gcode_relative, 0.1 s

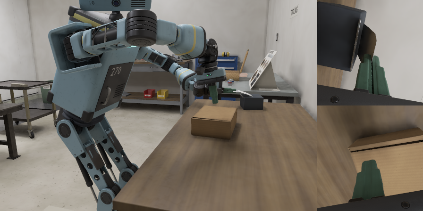R 578 -109 156, 21 -1 -98, -98 7 -21, 0. L 628 442 104, 98 20 -4, 4 1 100, 0. Base. Camera 686 -1149 378, -31 92 -23, 95 32 -1

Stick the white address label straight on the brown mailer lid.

T1 G91 G1 X0.0 Y0.0 Z0.0 A0.0 B0.0 C0.0 S3.7
T2 G91 G1 X-7.1 Y-9.0 Z12.3 A0.0 B0.0 C-0.2 S0.0
